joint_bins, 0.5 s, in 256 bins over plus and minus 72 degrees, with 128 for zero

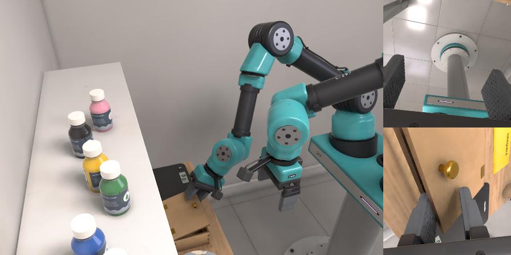R joints -11 52 109 -122 28 34, 725 -42 98, 60 -1 -80, 80 -1 60, 30. L joints -16 26 101 -22 61 28, 592 198 314, 0 0 -100, 0 -100 0, 94. Camera 947 686 898, -24 -79 -57, -95 30 -2

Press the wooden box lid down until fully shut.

130 130 133 115 132 140 82 128 128 128 128 128 128 255
